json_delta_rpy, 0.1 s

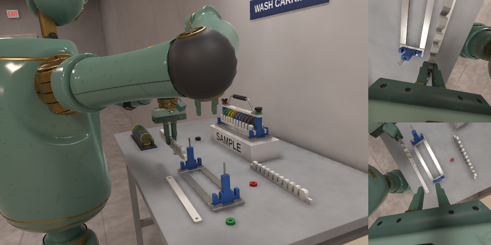R 378 -237 283, 13 27 -95, 90 -43 0, 30. L 387 16 135, 0 1 -100, -99 16 1, 12. Base. Camera -13 -845 434, 46 86 -24, 87 -48 -8

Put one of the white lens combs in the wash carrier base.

{"left": {"position": {"x": 4.5, "y": -26.2, "z": 6.5}, "grip": 0.07}}
